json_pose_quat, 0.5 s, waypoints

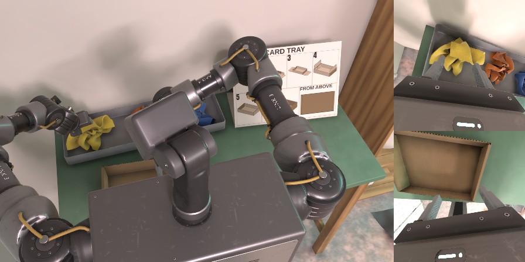R 409 -16 171, 0 5 -100, 27 -96 -5, 90. L 696 272 135, 56 -8 -83, 6 -99 14, 66. Base. Camera -244 54 1203, 59 -14 -79, -25 -97 -2
{"right": {"position": [0.409, -0.016, 0.171], "rotation": [0.026, -0.990, -0.136, -0.004], "gripper": 0.090}, "left": {"position": [0.696, 0.272, 0.135], "rotation": [0.060, 0.954, 0.051, 0.289], "gripper": 0.066}, "base": [0.000, 0.000, 0.000]}

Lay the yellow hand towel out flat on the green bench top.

{"left": {"position": [0.700, 0.287, 0.132], "rotation": [0.195, 0.937, 0.140, 0.252], "gripper": 0.061}}
